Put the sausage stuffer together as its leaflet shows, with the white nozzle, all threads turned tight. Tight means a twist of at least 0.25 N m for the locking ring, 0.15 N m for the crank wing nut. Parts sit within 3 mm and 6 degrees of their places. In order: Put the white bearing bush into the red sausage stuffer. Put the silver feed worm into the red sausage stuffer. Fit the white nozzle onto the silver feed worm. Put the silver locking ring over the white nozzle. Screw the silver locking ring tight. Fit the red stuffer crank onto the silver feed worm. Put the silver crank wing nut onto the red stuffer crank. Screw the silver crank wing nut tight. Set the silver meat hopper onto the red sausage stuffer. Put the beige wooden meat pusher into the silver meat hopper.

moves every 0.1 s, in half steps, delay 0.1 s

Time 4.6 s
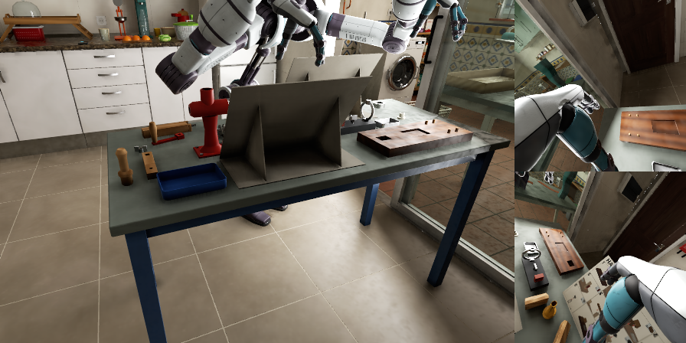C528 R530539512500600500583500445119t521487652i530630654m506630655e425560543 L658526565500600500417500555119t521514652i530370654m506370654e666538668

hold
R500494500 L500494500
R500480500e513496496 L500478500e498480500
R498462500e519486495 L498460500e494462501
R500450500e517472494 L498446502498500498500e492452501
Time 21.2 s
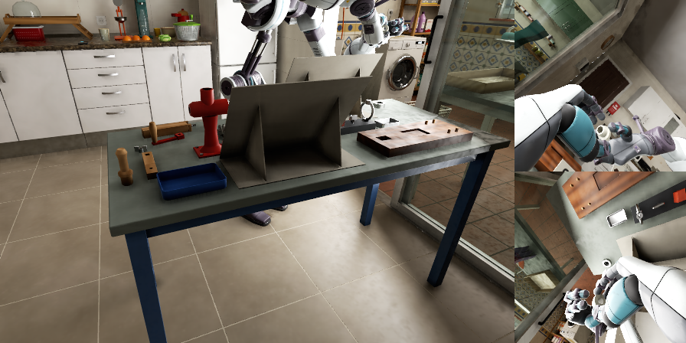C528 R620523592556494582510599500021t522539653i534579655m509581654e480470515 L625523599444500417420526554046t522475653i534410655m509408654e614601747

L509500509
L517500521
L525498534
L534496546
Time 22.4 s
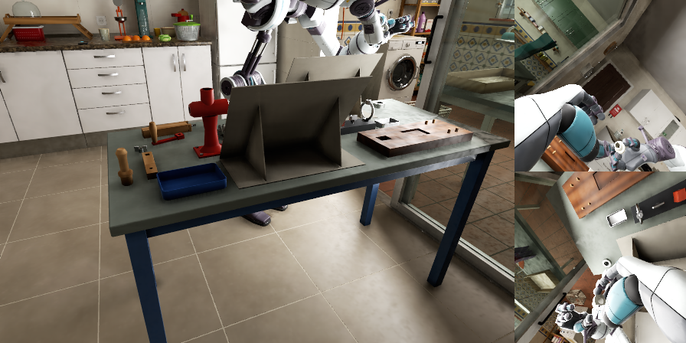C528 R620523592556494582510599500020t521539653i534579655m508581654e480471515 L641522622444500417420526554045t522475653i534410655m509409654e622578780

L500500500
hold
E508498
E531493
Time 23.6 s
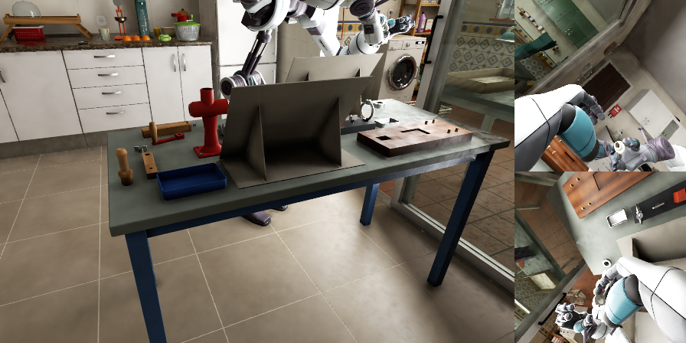C528 R620523592556494582510599500020t521539653i534579655m508581654e480470515 L641522621444500417420526554045t522475653i534410655m509409654e622579780

hold
hold
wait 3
B499499499
B497497497
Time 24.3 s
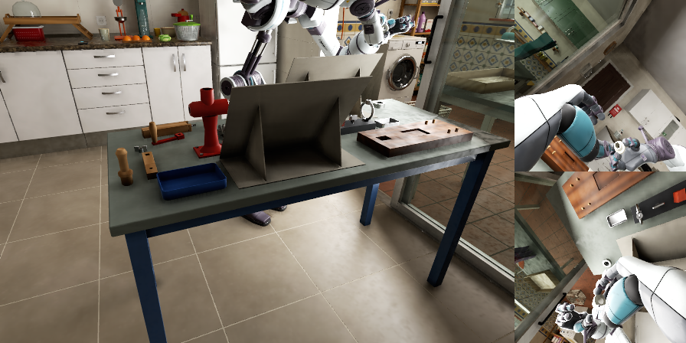C528 R620523592556494582510599500020t521539653i534579655m508581654e480470515 L641522621444500417420526554045t522475653i534410655m509409654e622579780

B494493494
B491490490
B488486487
B485483484
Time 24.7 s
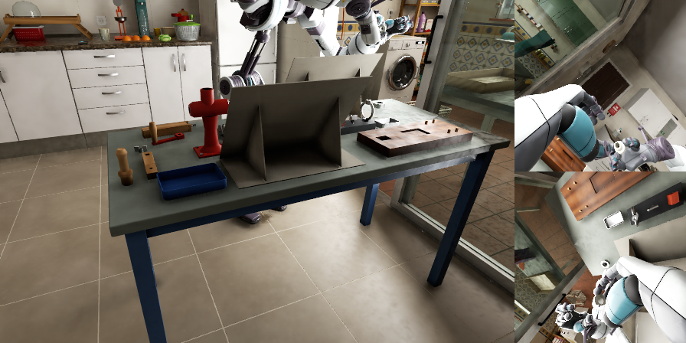C528 R616523589558494581510599500020t521539653i534579655m508581654e474470515 L637522618443500418421526555045t522475653i534410655m509409654e621579777

B483480481
B480477478
B477474476
B475471473
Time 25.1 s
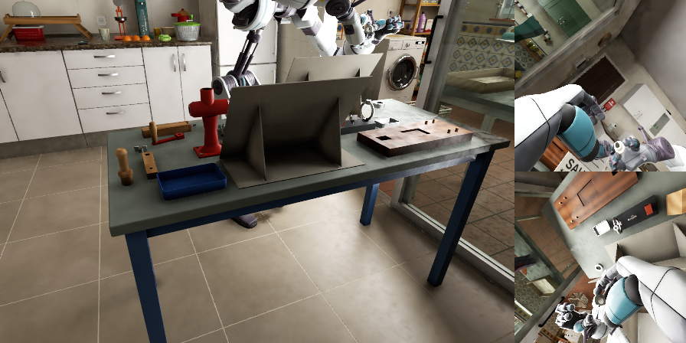C528 R599523580562494578510599499020t521539653i534579655m508581654e453470514 L622522608438500421424526560045t522475653i534410655m509409654e615579768

B473469471
B471468469
B469466468
B468464466
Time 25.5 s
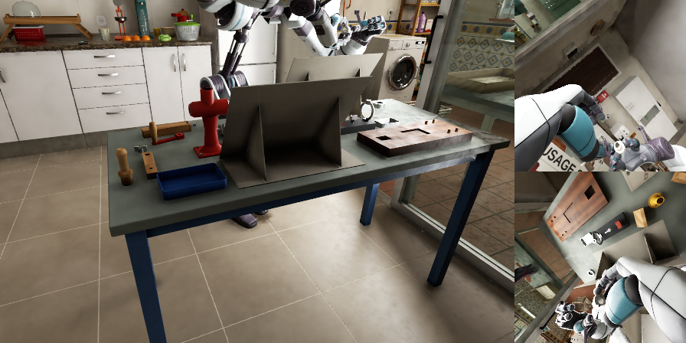C528 R573523569569494572510599499020t521539653i534579655m508581654e422471516 L598522594432500427430526566045t522475653i534410655m509409654e605579754

B467463465
B466463464
B466463464
B466462463
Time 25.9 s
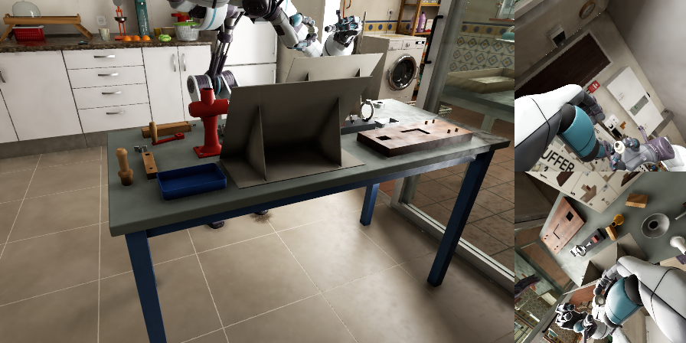C528 R539523558576494565510599497020t521539653i534579655m508581654e384471521 L567522581424500435437526573045t522475653i534410655m509409654e591579739

B466462463
B466463464
B467464466
Rt502531488i497482494m500485494 B468464466
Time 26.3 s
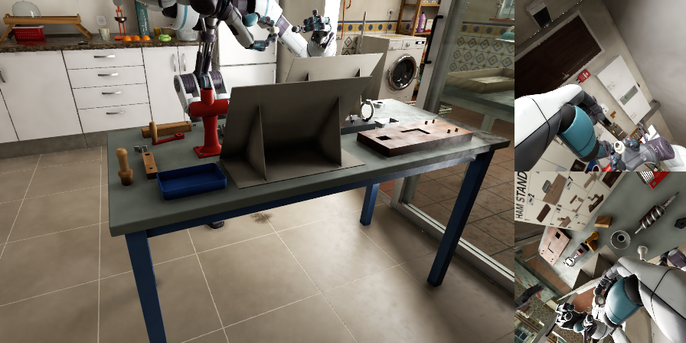C528 R504523551583494556510599496020t521539653i534579655m508581654e345471531 L534522570418500443445526580045t522475653i534410655m509409654e575579725

B470466467
B471468469
B473470472
B475472474
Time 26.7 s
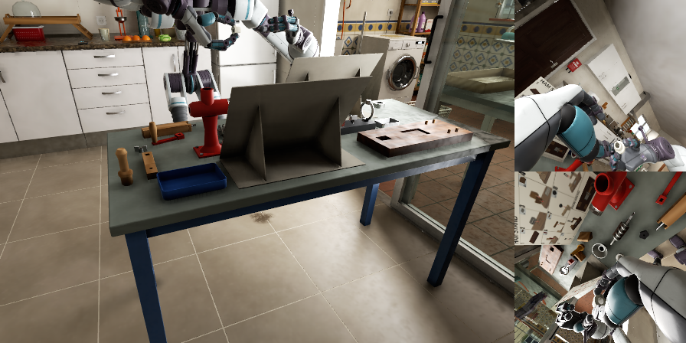C528 R471523547588494547509599495020t520539653i534579655m508581654e311471544 L503522564412500452454526585045t522475653i534410655m509409654e559579714

B478474476
B480477478
B483480481
B485483484
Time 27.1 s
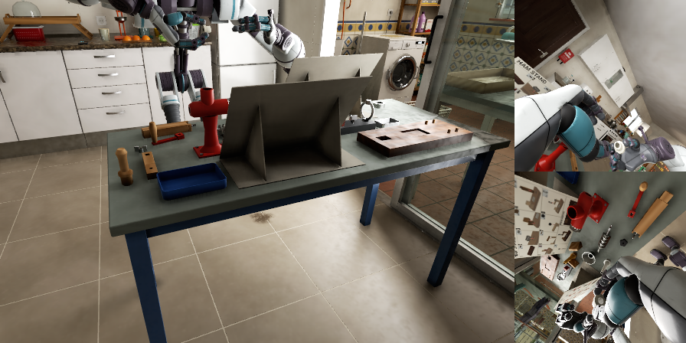C528 R446523547591494541509599495020t520539653i534579655m508581654e287471555 L479522561409500458460526588045t522475653i534410655m509409654e546579706

B488487487
B491490490
B495493494
hold
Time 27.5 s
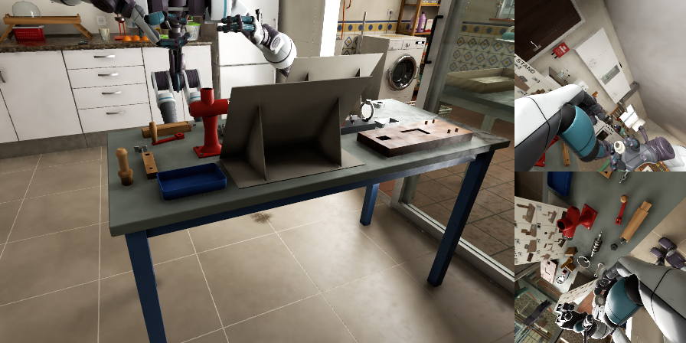C528 R433523548593494537509599494020t520539653i534579655m508581654e274471562 L466522561407500462464526589045t522475653i534410655m509409654e539579703

hold
hold
hold
hold
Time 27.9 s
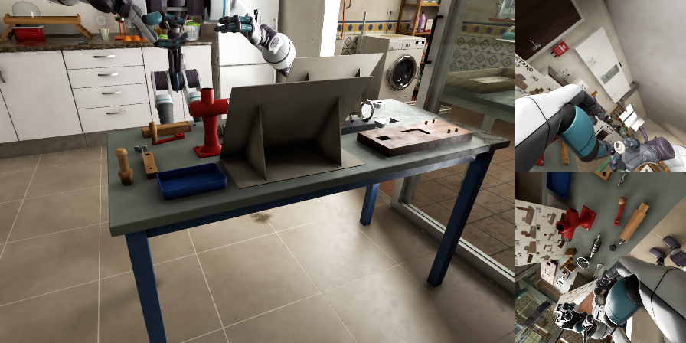C528 R432523547593494537508599494020t520539653i534579655m508581654e273470563 L466522560407500462464526590045t522475653i534410655m509409654e539579702

hold
hold
hold
hold
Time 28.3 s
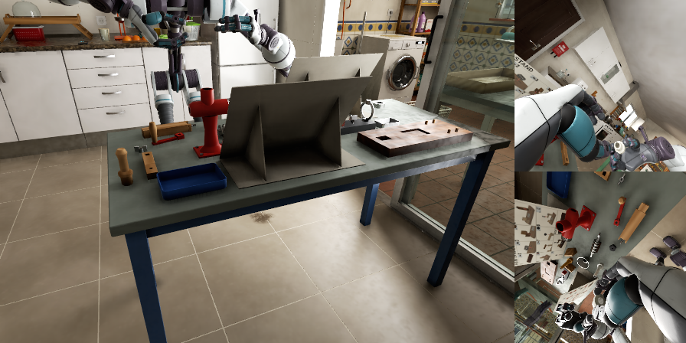C528 R432523548593494537508599494020t520539653i534579655m508581654e273470563 L465522560407500462464526590045t522475653i534410655m509409654e539579702

hold
R485502495494500498500 L504514489512496481500i500499500m500499500e524474491
R471506491489500496500 L507528477524492463500t500504500i500496500m500496500
R464508489487500496500 L509530471528490456500t500507500i500492500m500492500
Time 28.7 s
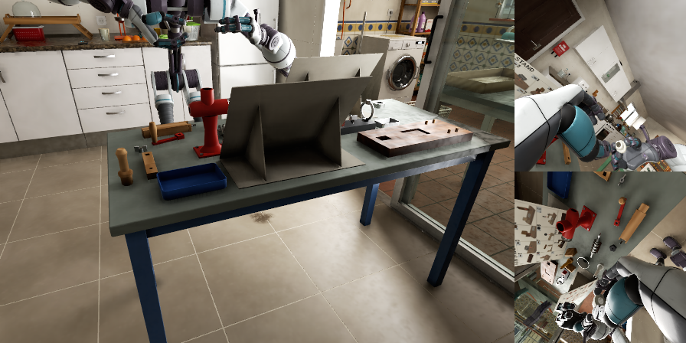C528 R431523547593494537509599493020t520539653i534579655m508581654e272471563 L466523560408506462464525590046t522475653i534409655m509409654e540577702

R464508487487500496500 L509530469531488455500t500507500
R464506487487500496500 L511528470531488453500t500505500i500495500m500495500
R464506487487500496500 L509528469529488453500
R464506487487500496500 L508528469529488454500
